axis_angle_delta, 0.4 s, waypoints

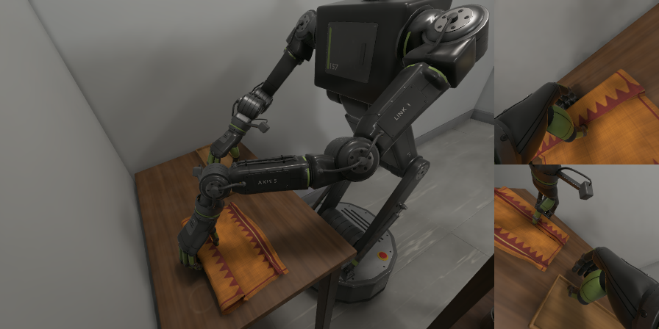R 502 -81 86, 14 1 -99, 99 10 14, 28, tips 15 25 124, 21 68 125, 4 68 125, -13 69 121, -27 71 109. L 658 110 28, -14 0 -99, -99 -4 14, 45, tips 16 -17 125, 21 -77 125, 4 -76 125, -13 -75 122, -27 -73 109. Base. Camera 652 503 549, -29 -75 -60, -88 45 -14

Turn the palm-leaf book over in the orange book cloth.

right position: 0.0 0.0 0.0; gripper: 2.8; thumb: 0.0 0.0 0.0; index: 0.0 0.0 0.0; middle: 0.0 0.0 0.0; ring: 0.0 0.0 0.0; little: 0.0 0.0 0.0
left position: -0.4 0.0 0.4; rotation: 0.06 -1.00 0.00 9.8; gripper: 3.0; thumb: 0.0 -1.4 -0.2; index: 0.0 0.6 0.0; middle: 0.0 0.4 0.0; ring: 0.0 0.3 -0.1; little: 0.0 0.0 0.0
base: 0.0 0.0 0.0
